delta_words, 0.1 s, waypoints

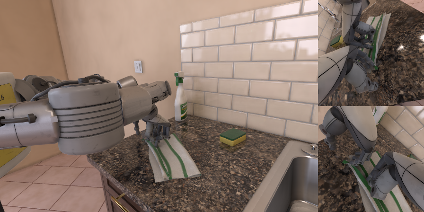R -34 358 664, -11 99 -10, 69 15 71, 0, tips 23 48 86, 19 52 134, 6 47 81, -11 43 72. L -96 352 751, -13 99 9, -82 -16 55, 49, tips 13 -18 134, 25 -83 136, 7 -84 135, -11 -84 131. Camera 1284, -2 28 96, 100 7 0

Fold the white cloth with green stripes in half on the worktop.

R left 1 down 3 near 12t500500500i500500500m500500500r500499500 L down 3 tipaway 0 open 1t500500500i500499500m499500501r500500500
